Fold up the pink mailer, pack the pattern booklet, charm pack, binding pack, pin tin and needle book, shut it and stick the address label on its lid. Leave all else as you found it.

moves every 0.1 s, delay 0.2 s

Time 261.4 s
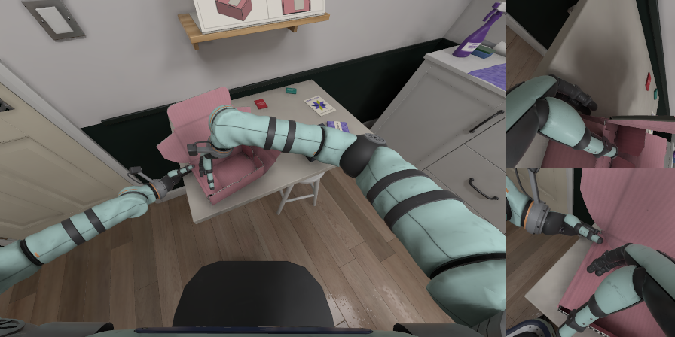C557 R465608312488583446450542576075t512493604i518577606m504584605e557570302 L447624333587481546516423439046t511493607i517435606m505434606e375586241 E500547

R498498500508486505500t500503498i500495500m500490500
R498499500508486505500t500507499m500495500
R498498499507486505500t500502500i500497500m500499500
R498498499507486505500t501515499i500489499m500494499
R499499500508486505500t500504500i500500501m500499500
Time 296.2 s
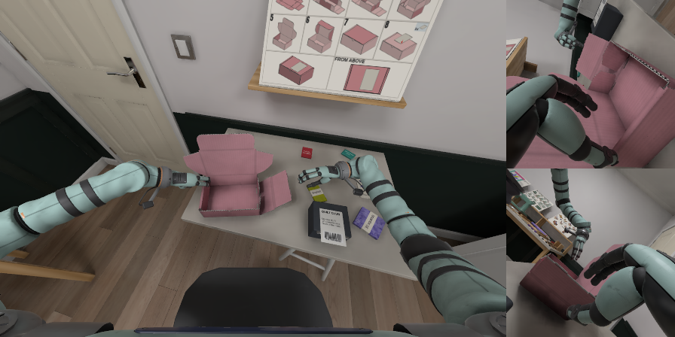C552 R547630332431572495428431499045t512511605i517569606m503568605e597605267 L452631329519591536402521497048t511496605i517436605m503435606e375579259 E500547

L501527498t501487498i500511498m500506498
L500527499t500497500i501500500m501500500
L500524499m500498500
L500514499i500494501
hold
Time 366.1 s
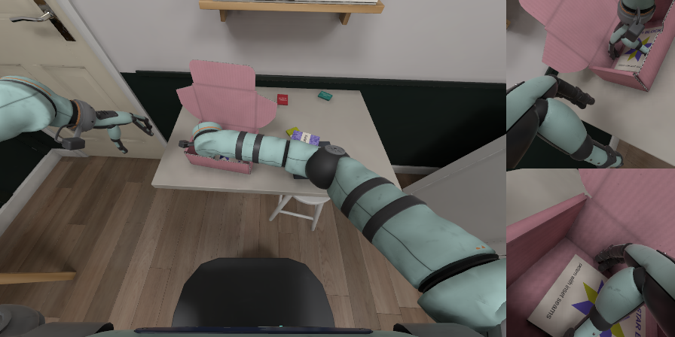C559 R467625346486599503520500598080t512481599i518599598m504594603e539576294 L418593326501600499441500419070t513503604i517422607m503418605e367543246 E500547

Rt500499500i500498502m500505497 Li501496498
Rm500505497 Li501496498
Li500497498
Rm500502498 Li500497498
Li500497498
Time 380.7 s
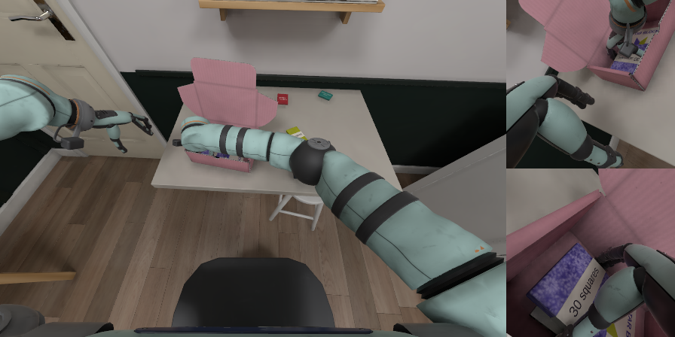C559 R467624347503600498521501598080t513483600i518595601m503596602e530570293 L418593326501600499441500419070t513503604i517422607m503418605e367543245 E500547

Li500496498
Li500496498
R501487498t500503501i500499501 Li500496498
R501466498t500507502i500496501m500499500 Li500496498
R502453498t500502501i500497501m500498501 Li500496498
R502450497t500502500i500497501m500499500e504477508 Li500497498
R509460494500496500500t500504501i500497501m500499500 Li500497498
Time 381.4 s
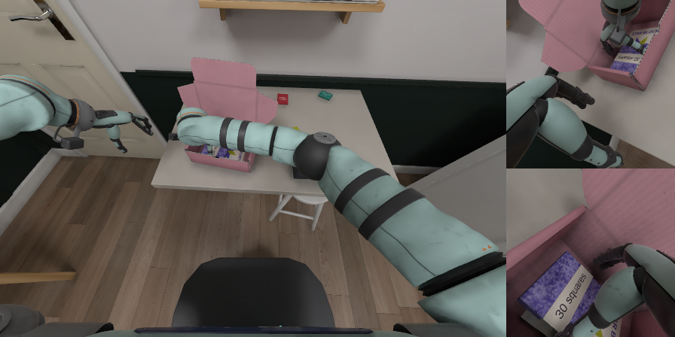C559 R467618347503600498521501598080t513486601i518594602m503596602e531567294 L418593326501600499441500419070t513503604i517422607m503418605e367543245 E500547

R521478487500489500500 Li501497498
R531491482500484500500i500498501 Li501496498
R535494480500483500500i500499501 Li500496498
R535493480499483499500 Li500496498
R534493482499483499500t500494499i500503499m500500501 Li500496498
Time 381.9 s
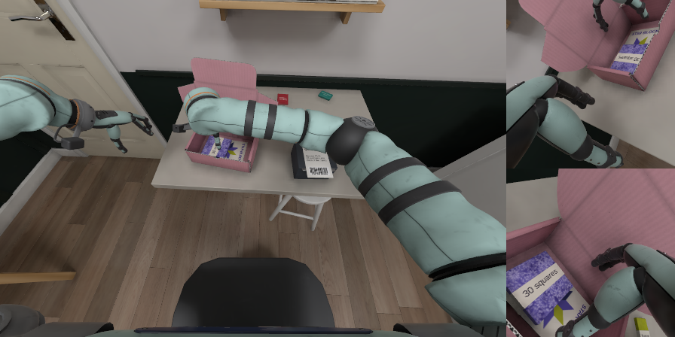C559 R476601341502600500503500600080t513491603i517589603m503594602e546563300 L418593326501600499441500419070t513503604i518422607m503418605e367543245 E500547

R532494484499482499500m500499502 Li500496498
R528496488499482500500 Li500497498
R526498491499483500500 Li500497498
R525499493499483499500 Li500497498
R524499493499483500500 Li501496498
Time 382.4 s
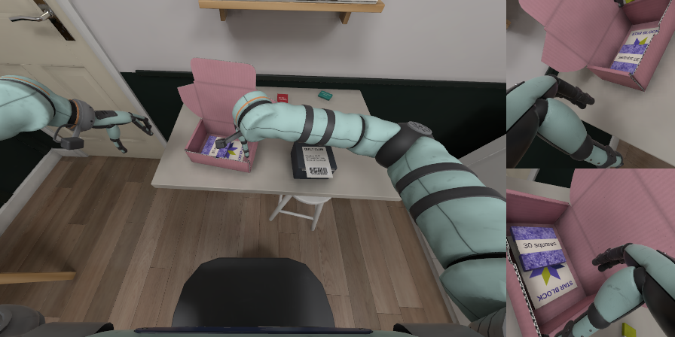C559 R493598333502600501470500595080t512486602i518592602m503593604e572565299 L418593326501600499441500419070t513503604i517422607m503418605e367543245 E500547

R524498493500483500500 Li501496498
R525497493500483500500 Li500496498
R525497494499483500500 Li500496498
R524498494499483500500 Li500496498
R524499495500483500500 Li500497498
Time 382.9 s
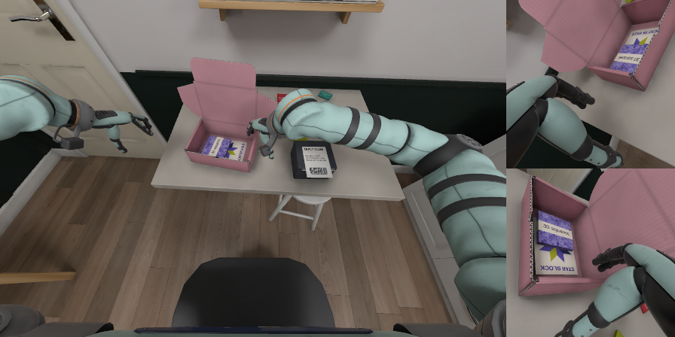C559 R505598329502600502441500580080t513485602i517592602m503593604e590566293 L418593326501600499441500419070t513503604i517422607m503418605e367543245 E500547

R525499495500483500500 Li500497498
R526498493499483500500 Li500497498
R527498493499483500500 Li500496498
R528499494500483500500 Li500496498
R528499494500483500500 Li501496498
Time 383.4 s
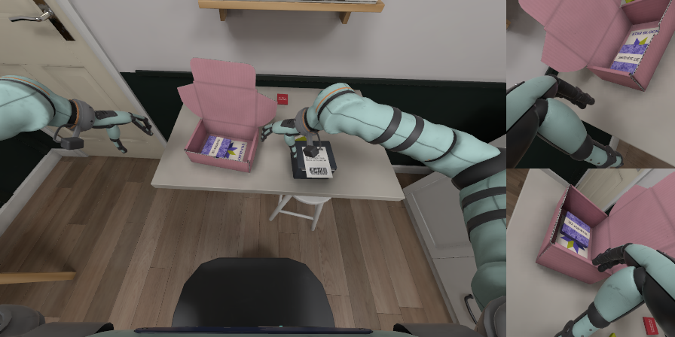C559 R519598326502600502418500557080t513485602i517592602m503593604e604565284 L418593326501600499441500419070t513503604i517422607m503418605e367543245 E500547

R527499493500483499500 Li501496498
R527499493500483499500 Li500497498
R529499493499483500500 Li500497498
R529500492499483500500 Li500497498
R528500492500482499500 Li500496498
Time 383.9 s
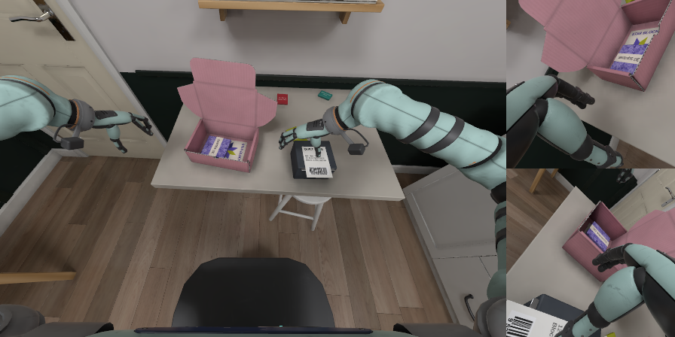C559 R534598323501600503404500527080t513485602i517592602m503593604e615562275 L418593326501600499441500419070t513503604i517422607m503418605e367543245 E500547

R521499494500486499500 Li500496498
R510499497 Li500496498
Li500496498
Li501496498
Li501496498
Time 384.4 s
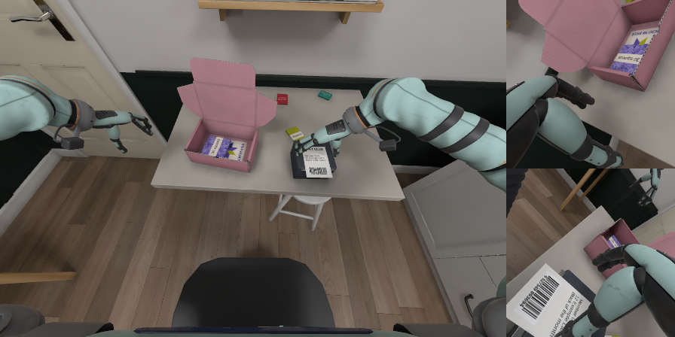C559 R544598320500600503400500505080t513485602i517592602m503593604e619561269 L418593326501600499441500419070t513503604i517422607m503418605e366543245 E500547

Li500497498
Li500497498
R500500499 Li500497498
Li500496498
Li500496498
Li500496498
Li500496498
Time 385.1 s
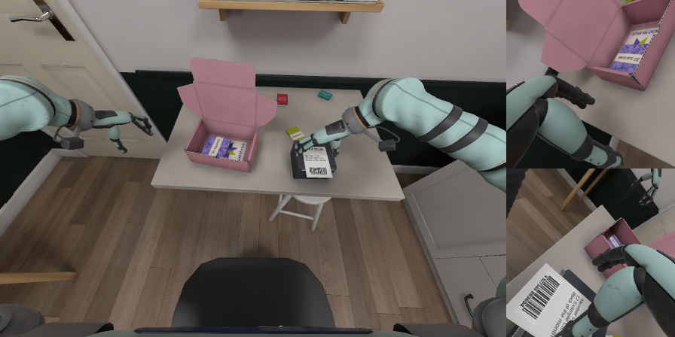C559 R544598320501600503400501505080t513485602i517592602m503593604e619561270 L418593326501600499441500419070t513503604i517422607m503418605e367543245 E500547

Li500497498 B500499501
Li501497498 B502494507
Li501497498 B506484518
Li500496498 B510472530
Li500496498 B513461541
Li500496498 B516453551
Li500496498 B519447558
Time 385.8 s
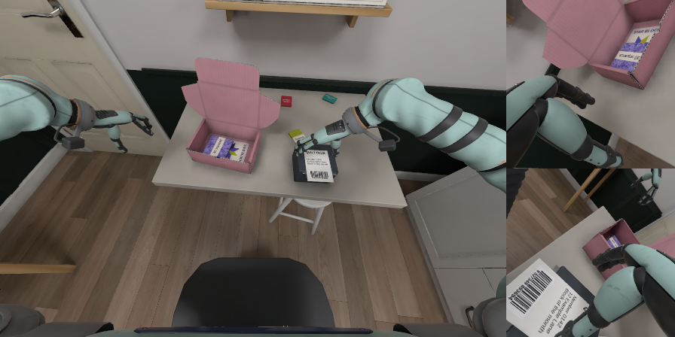C559 R544598320501600503400501505080t513485602i517592602m503593604e621561270 L419593327501600499441500419070t513503604i518422607m503418605e369543246 E500547

Li500496498 B522443563
Li500497498 B522442565
Li500497498 B521443563
Li501497498 B520446560
Li501496498 B518451553
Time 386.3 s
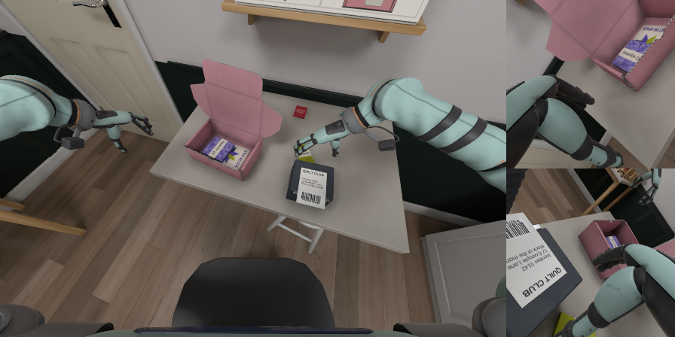C559 R543598320501600503400501505080t513485602i517592602m503593604e619561270 L418593327501600499441500419070t513503604i517422607m503418605e366543246 E500547

Li500496498 B515459544
Li500496498 B511469535
Li500496498 B507479523
Li500496498 B503491510
Li500497498
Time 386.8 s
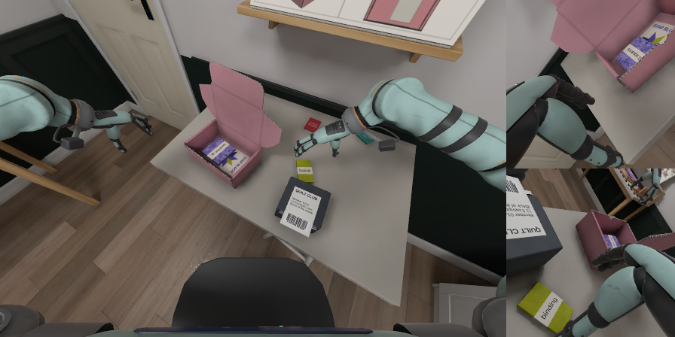C559 R543599320500600503400500505080t513485602i517592602m503593604e617561269 L417592326500600499441499419070t513503604i517422607m503418605e365543245 E500547

Li500497498
Li500497498
Li500496498
Li501496498
Li501496498
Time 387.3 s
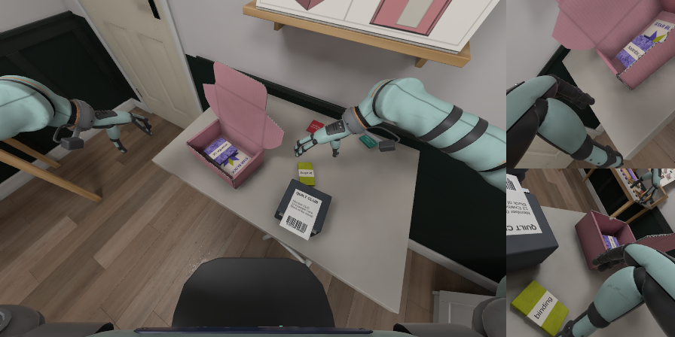C559 R544598320501600503400501505080t513485602i517592602m503593604e620561270 L418593326501600499441500419070t513503604i517422607m503418605e367543246 E500547

Li500496498
Li500496498
Li500497498
R501501499t500503501i500499501m500497501 Li500497498
R501514499t500510503i500493503m500491502 Li500497498
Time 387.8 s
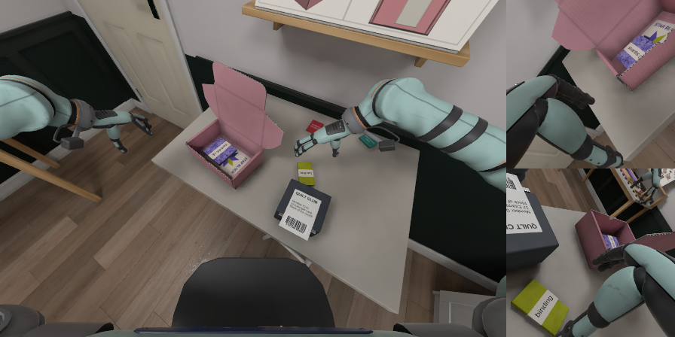C559 R544598320501600503400501505080t513485602i517592602m503593604e619561270 L418593326501600499441500419070t513503604i517422607m503418605e367543245 E500547

R501530499t500513503i500488503m500488501 Li500496498
R500538499t500503501i500498501m500501500 Li500496498
R500538500500499500500t500503501i500498501m500501500 Li501496498
R500532500t500496499i500495500m500495500 Li501496498
R500526498t500503500i500495500m500495500 Li500497498
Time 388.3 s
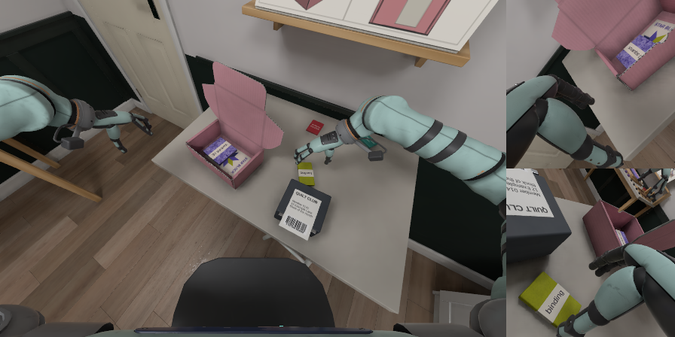C559 R544608320501600503400501505076t513495604i517584605m503584605e618568268 L418593326501600499441500419070t513503604i517422607m503418605e367543245 E500547

R500520497t500505500i500497499m500495500 Li500497498
R501515498t500505501i500501500m500499500 Li500497498
R501508498t500508501i500496501m500497500 Li500496498
R500502499t500501500i500498500m500499500 Li500496498
Rt500504500i500495500m500498500 Li500496498
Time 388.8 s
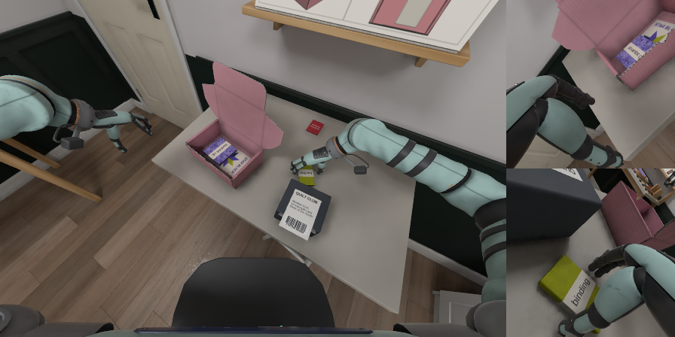C559 R544625320501600503400501504070t513498605i517581605m503581605e616576267 L418593326501600499441500419070t513503604i517422607m503418605e367543245 E500547

Rt500505500i500496500 Li500496498
Rt500507500i500496500m500497500 Li500496498
Rt500508500i500495500m500495500 Li501496498
Rt500508500i500494500 Li501497498
Rt500508500i500494500m500495500 Li500497498
Rt500508500i500494500m500495500 Li500497498
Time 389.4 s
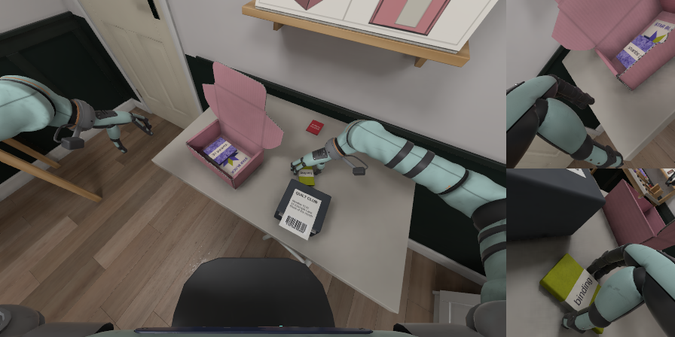C559 R544625320501600503400501504058t513505605i517574605m503577605e616576267 L418593326501600499441500419070t513503604i517422607m503418605e367543246 E500547

Rt500508499i500494500 Li500496498
Rt501508499i500494500m500496500 Li500496498
Rt501508499i500493499m500496500 Li500496498
Rt501508499i500492499m500495500 Li500496498
Ri500491499 Li500497498
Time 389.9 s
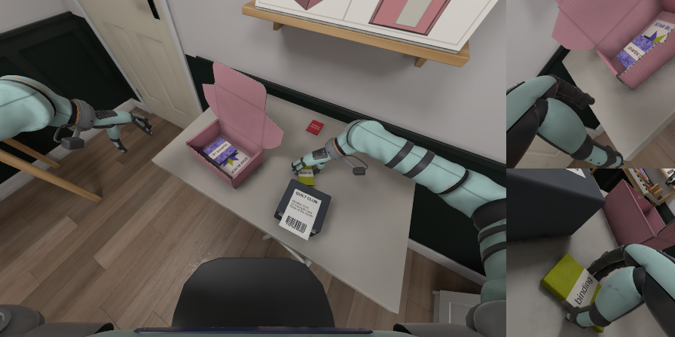C559 R544625320501600503400500504047t513511604i517570605m503571605e616576267 L418593326501600499441500419070t513503604i517422607m503418605e367543246 E500547

Li501497498
Rt500509500 Li501497498
Li500496498
Li500496498
R501498499 Li500496498
R502494499 Li500496498
R502490499 Li500496498
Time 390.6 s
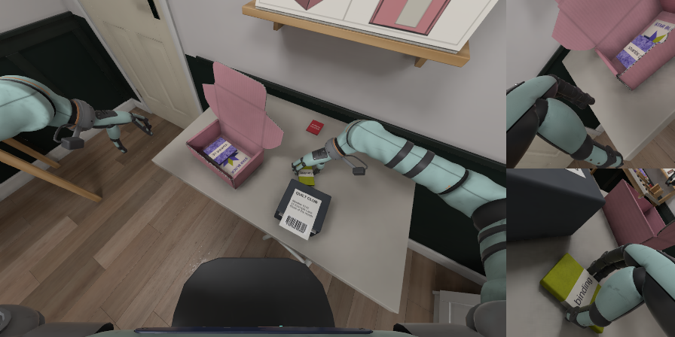C559 R544625320501600503400501504046t513511605i517569605m503570605e616576267 L418593326501600499441500419070t513503604i517422607m503418605e367543246 E500547

R501487498 Li500497498
R500484499 Li500497498
R500483500 Li500497498
R500481499 Li501496498
R500478499 Li501496498
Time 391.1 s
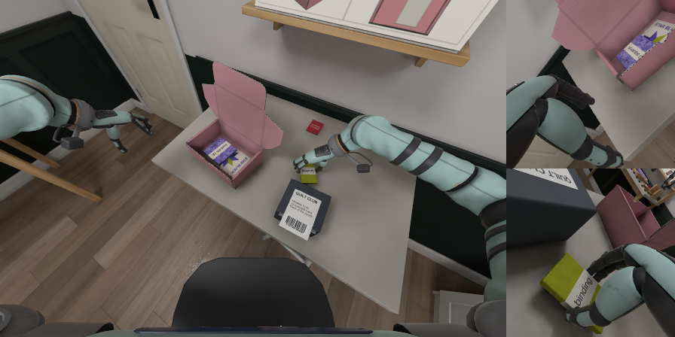C559 R544620320501600503400501504046t512510605i517568605m503569605e617573267 L418593326501600499441500419070t513503604i517422607m503418605e367543245 E500547

R501485500 Li500496498
R501494499 Li500496498
Li500496498
Li500497498
R500497499 Li500497498
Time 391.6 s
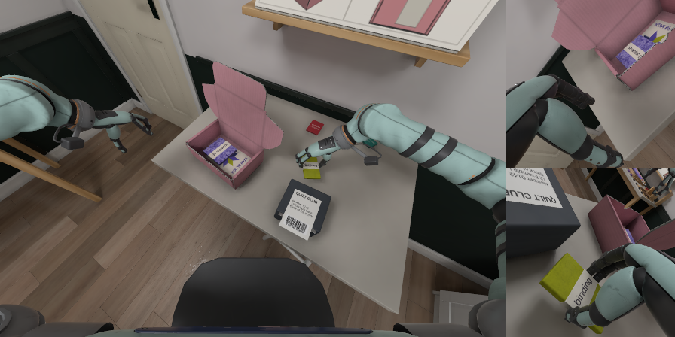C559 R544613320501600503400501504046t512510605i517568605m503569605e618569268 L418593326501600499441500419070t513503604i517422607m503418605e367543245 E500547

R499483498500501500500 Li500497498
R497469497500503500500 Li500496498
R491472492500509500500 Li501496498
R484483487500514500500 Li501496498
R481489485500516500500 Li500496498
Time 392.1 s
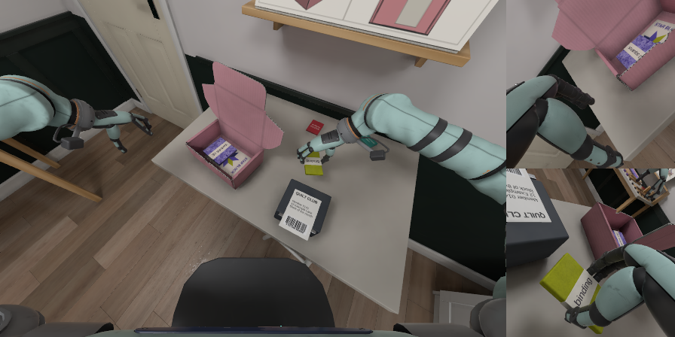C559 R543604319501600503400501508046t512510605i517568605m503569605e619565268 L418593326501600499441500419070t513503604i517422607m503418605e367543245 E500547

R479490485500516501500 Li500496498
R474492486500515501500 Li500497498
R467494488500513500500 Li500497498
R460496489500512500500 Li500497498
R456497491500511501500 Li500496498
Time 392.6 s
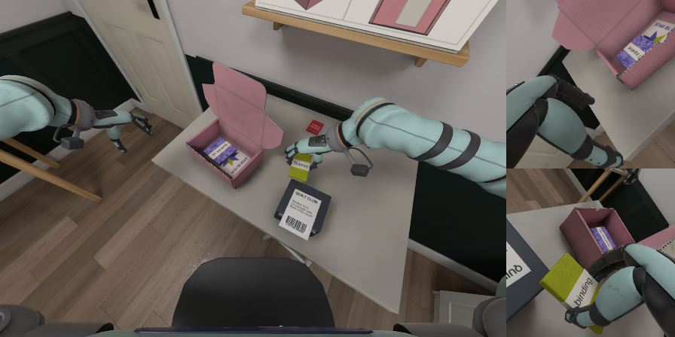C559 R530599312502600503407501537046t512510605i518568605m503569605e619561270 L418593326501600499441500419070t513503604i517422607m503418605e366543246 E500547

R455498493500511501500t501510499i500493500 Li500496498
R455499495500511501500e459513530 Li500496498
R457499506500511500500e456512527 Li501496498
R460500519500512500500e455508524 Li501496498
R461501525500512501500 Li500497498
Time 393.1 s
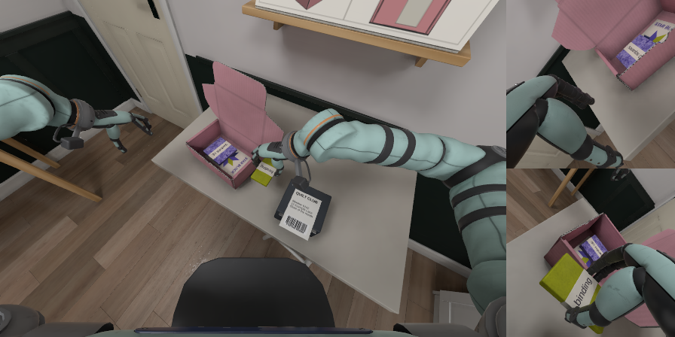C559 R506599309502600502417501556046t513510605i518569605m503569605e601566286 L418593326501600499441500419070t513503604i517422607m503418605e367543245 E500547

R461501525501511501500 Li500497498
R464500528501509500500 Li500497498
R468502532501507500500 Li500496498
R469503534501505501500 Li500496498
R470504535501504501500 Li500496498
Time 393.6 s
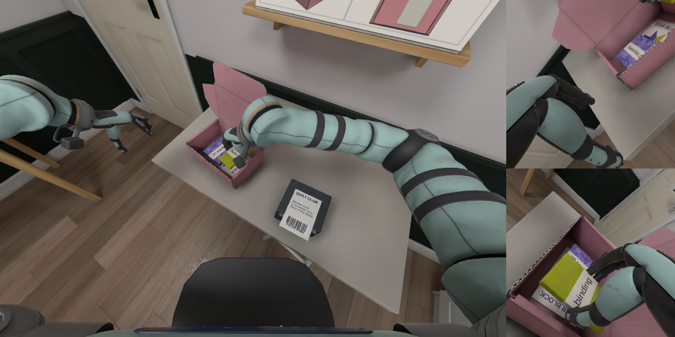C559 R484600324504600501430502571046t513510605i518569605m503569605e576568297 L418593326501600499441500419070t513503604i517422607m503418605e367543245 E500547

R473507532501504501500 Li500496498
R477512527501504501500 Li501497498
R488523517501503501500 Li501497498
R500533507 Li500497498
R504531502 Li500496498
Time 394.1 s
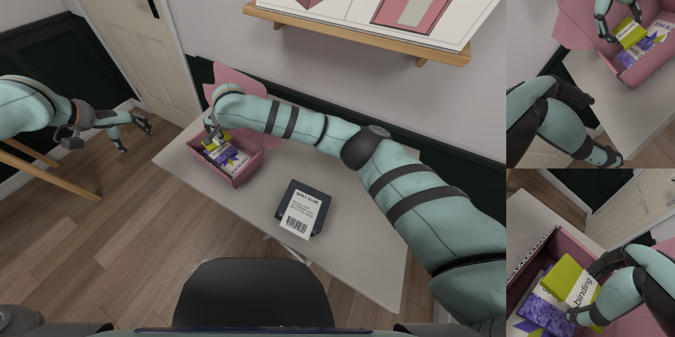C559 R469606341503600501435501576046t513510605i518569605m503569605e556568300 L418593326501600499441500419070t513503604i517422607m503418605e367543245 E500547

R503523501 Li500496498
R501515500 Li500496498
R501510499 Li500496498
R501505499 Li500496498
Li500497498
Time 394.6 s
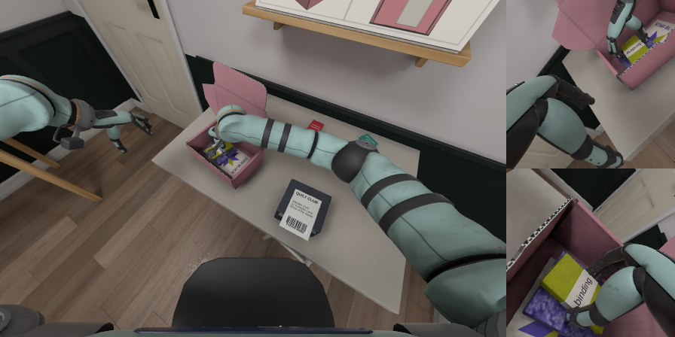C559 R469619343503600502436501577046t513510605i518569605m503569605e554575297 L418593326501600499441500419070t513503604i517422607m503418605e367543245 E500547

Li500497498
Li501497498
Rt501508499i499494499 Li501496498
Rt500503500i500498500m500499500 Li500496498
Rt500499500i500501500m500501500 Li500496498
Rt500499500i500502500m500502500 Li500496498
Rt500498500i500502500m500502500 Li500496498
Rt500498500i500503500m500503500 Li500497498
Rt500494500i500505500m500506500 Li500497498
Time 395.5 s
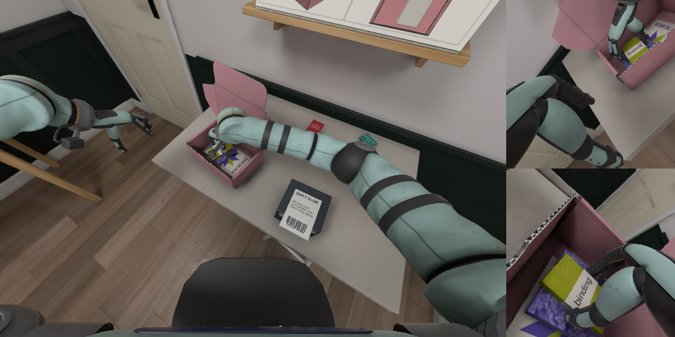C559 R469620343503600502436500577049t512509605i517570605m503571605e554576296 L418593326501600499441500419070t513503604i517422607m503418605e367543245 E500547

Rt500492500i500507500m500507500 Li500497498
Rt500492500i500505500m500507500 Li501496498
Rt500494499i500501500 Li501496498
Rt500499500m500502501 Li500496498
Rt500503500i500498500m500498500 Li500496498
Rt501509500i500496500m500496500 Li500496498
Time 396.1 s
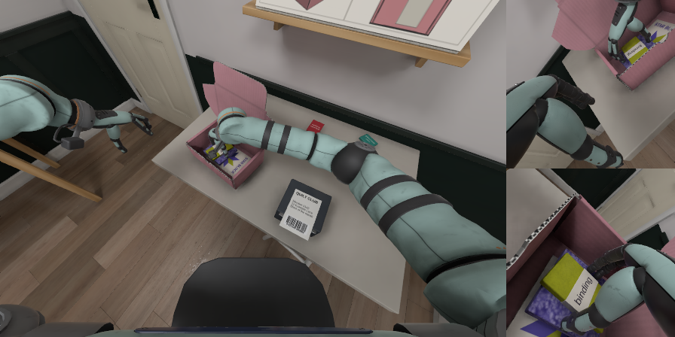C559 R469620343503600502436500577064t512500605i518577605m503578605e554576296 L418593326501600499441500419070t513503604i518422607m503418605e367543245 E500547

Rt501510500i500494500m500495500 Li500497498
Rt500509500 Li500497498
R501497499t500505500i500498500m500498500 Li500497498
R501480499t500501500i500501500m500501500 Li500496498
R501460498t500494500i500505500m500503500 Li500496498
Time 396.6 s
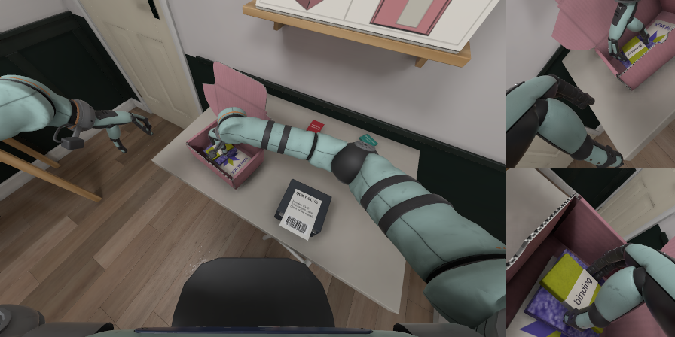C559 R469620343503600502436500577051t513508605i518571605m503574605e554576296 L418593326501600499441500419070t513503604i517422607m503418605e367543245 E500547

R506456492t500491500i500507500m500505500 Li501496498
R512462486t500491500 Li501496498
R521475477 Li500496498
R530489468 Li500497498
R535495463e538500496 Li500497498
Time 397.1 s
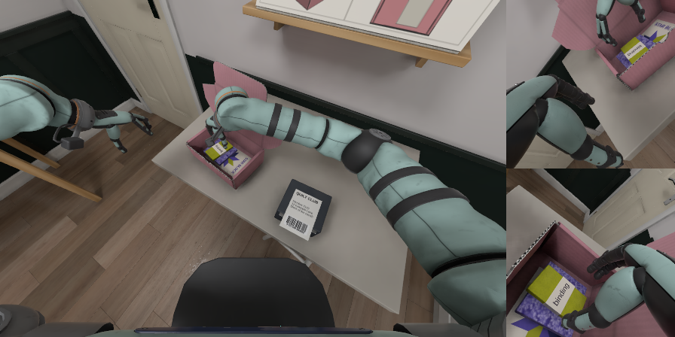C559 R472604340502600502436500577062t513503605i518578605m503578605e558569299 L418593326501600499441500419070t513503604i518422607m503418605e367543245 E500547

R537495462 Li500497498
R537495464 Li500496498
R537496466498501499500 Li500496498
R538497468 Li500496498
R540498471 Li501496498
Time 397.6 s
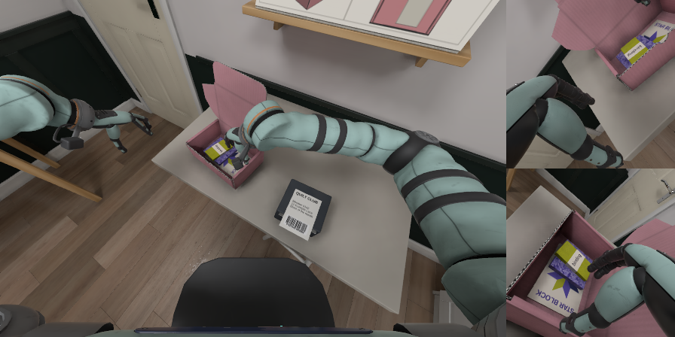C559 R490600321502600503436499577066t513500605i518578605m503578605e579569296 L418593326501600499441500419070t513503604i517422607m503418605e367543245 E500547

R543499479 Li501497498
R545500488 Li500497498
R547500497 Li500497498
R549501504 Li500496498
R549502507500501500500 Li500496498
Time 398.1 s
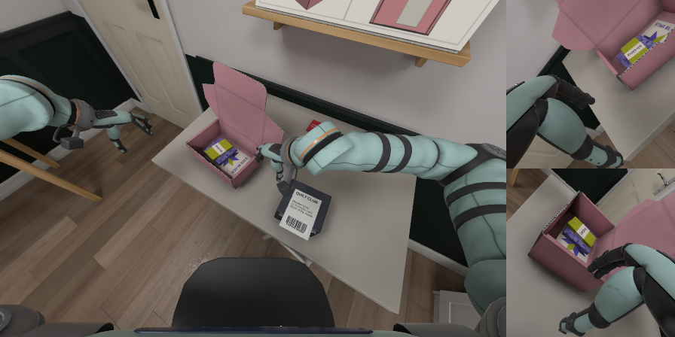C559 R512599309502600502437500577066t513500605i518578605m503578605e601566286 L418593326501600499441500419070t513503604i518422607m503418605e367543245 E500547

R549502509 Li500496498
R545502518 Li500496498
R539504527500501499500 Li500496498
R537504532500502499500 Li500496498
R538502532500502500500 Li501497498
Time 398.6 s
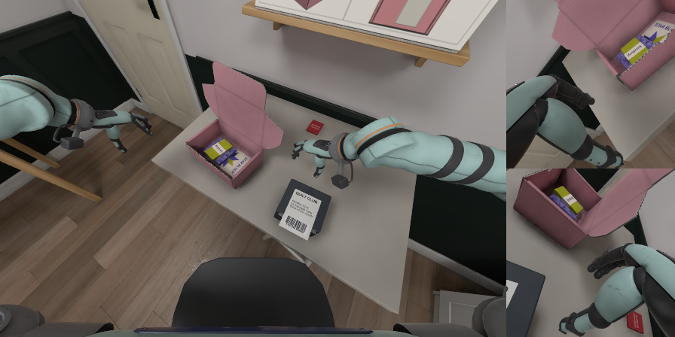C559 R538600315502600502437500578066t513500605i518578605m503578605e622558267 L418593326501600499441500419070t513503604i517422607m503418605e366543246 E500547

R539502529500503500500 Li501497498
R539504526500504500500 Li500497498
R541506523501505500500 Li500496498
R542506521501505499500 Li500496498
R544507519500506499500 Li500496498
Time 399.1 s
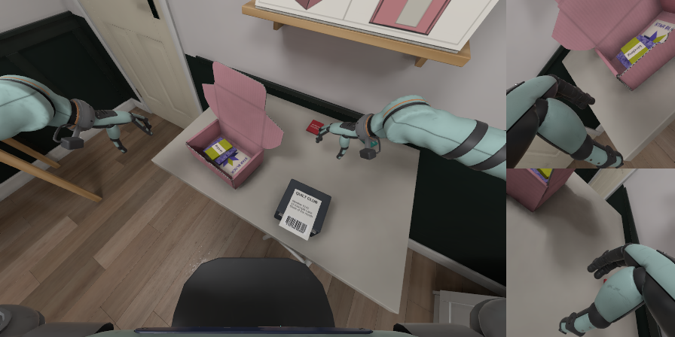C559 R559603331502600500441501581066t513500605i518578605m503578605e626554260 L418593326501600499441500419070t513503604i518422607m503418605e367543245 E500547

R544507518500506500500 Li500496498
R544508519501505500500 Li500497498
R543508520501505499500 Li500497498
R543508521500506499500 Li500497498
R542506521500506499500 Li501496498
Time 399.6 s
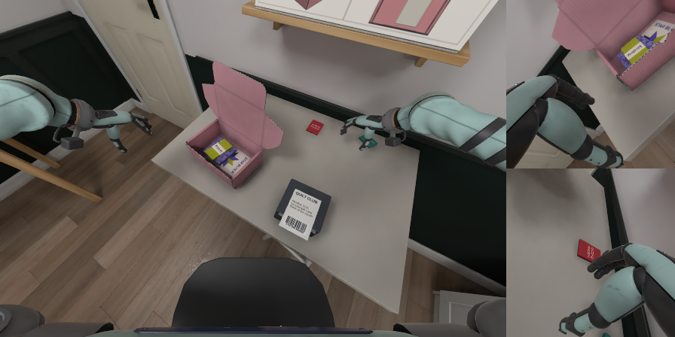C559 R581607342502600500449501586066t513500605i518578605m503578605e627554257 L418593326501600499441500419070t513503604i517422607m503418605e366543245 E500547

R541506519501506499500 Li501496498
R539505517501505499500 Li500496498
R524503511501503500500 Li500496498
R507500503 Li500496498
R500498499500501499500 Li500497498
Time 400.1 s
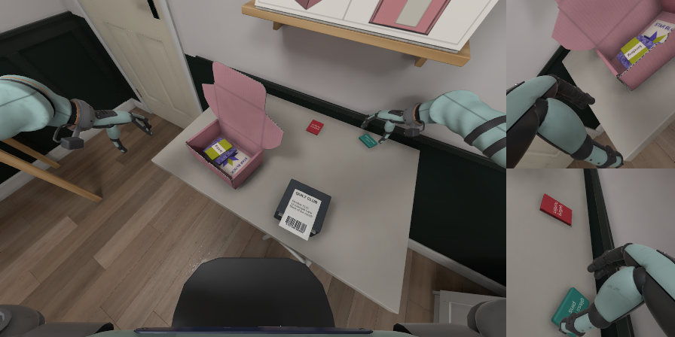C559 R608612354503600500458501591066t513500605i518578605m503578605e625559261 L418593326501600499441500419070t513503604i518422607m503418605e366543245 E500547

Li500497498
Li500497498
R500499499 Li500496498
Li501496498
R501504499500499500500t500495500i500505500m500505500 Li501496498
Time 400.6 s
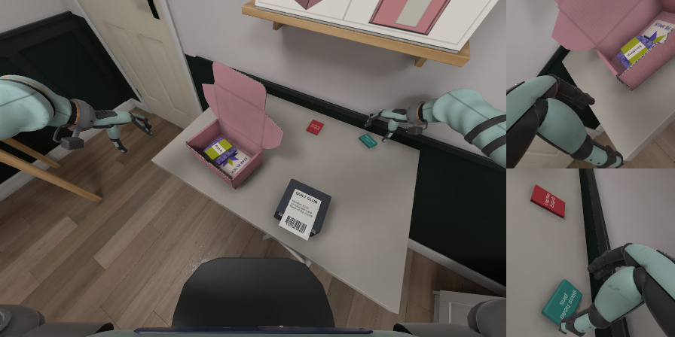C559 R610612356503600501460501592066t513500605i518578605m503578605e624560262 L418593326501600499441500419070t513503604i517422607m503418605e366543245 E500547

R503515499500497500500 Li500496498
R504521498500497500500 Li500496498
R503518498 Li500497498
R501513499 Li500497498
R500511499 Li500497498
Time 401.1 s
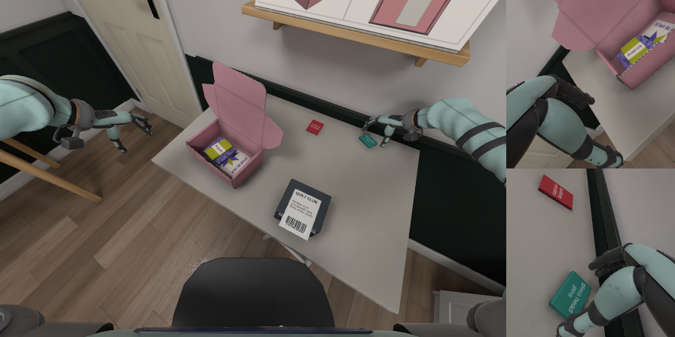C559 R611620355503600500457501590076t513495605i518583605m503583605e623564262 L418593326501600499441500419070t513503604i517422607m503418605e366543245 E500547

R500509499 Li500496498
Li500496498
Li501496498
Li501496498
Li500496498
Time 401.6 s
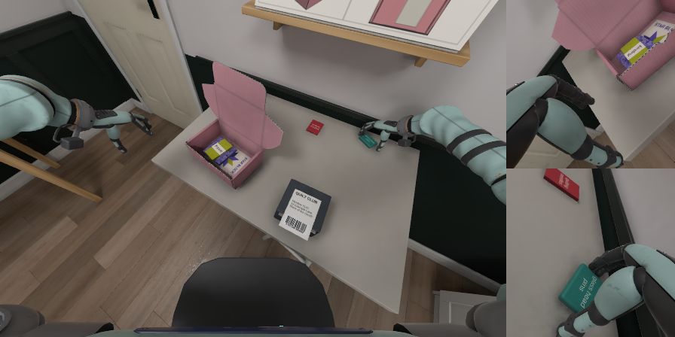C559 R611625355503600500457501590076t513495605i518584605m503583605e621567263 L418593326501600499441500419070t513503604i518422607m503418605e366543245 E500547

Li500497498
R499498499 Li500497498
Li500497498
Li500496498
Li500496498
Li500496498
Li500496498
Rt500502500i500498500m500497500 Li501497498
Rt500505500i500495500m500494500 Li501497498
Li500497498
Rt500504500i500496500m500495500 Li500496498
Rt500504500i500496500m500495500 Li500496498
Rt500504500i500495500m500495500 Li500496498
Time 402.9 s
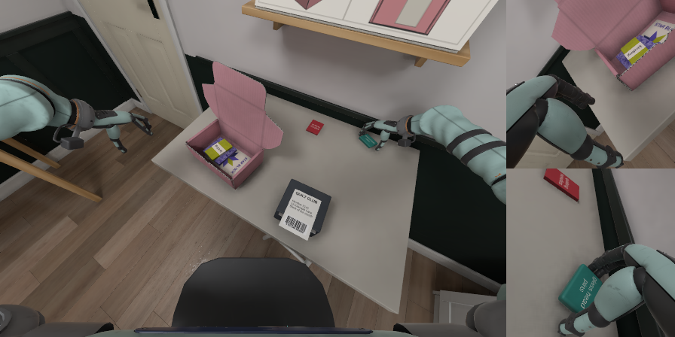C559 R611625355503600500457501590067t513499605i518579605m503578605e622567263 L418593326501600499441500419070t513503604i518422607m503418605e366543245 E500547

Rt500504500i500495500m500495500 Li500496498
Rt500504500i500495500m500495500 Li500496498
Rt500504500i500495500m500495500 Li500496498
Rt500499500i500499500m500501500 Li500497498
Rt500504500i500499500m500499500 Li501497498
Rt500508500i500497500 Li501497498
